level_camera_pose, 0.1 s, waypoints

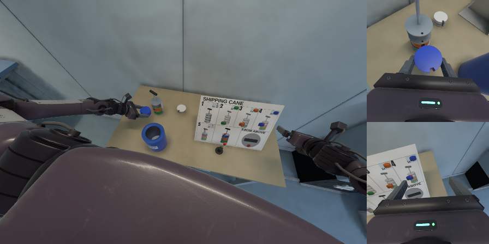R 485 485 232, 29 64 71, 93 0 -37, 110. L -252 649 462, 60 71 37, 52 0 -85, 66. Base. Camera 750, 0 86 51, 100 0 0
R621621308529564571593500463110 L437662366560571537552500415066 B500500500

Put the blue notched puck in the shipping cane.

R621621308528564571593500463110 L438662365561571536551500414056
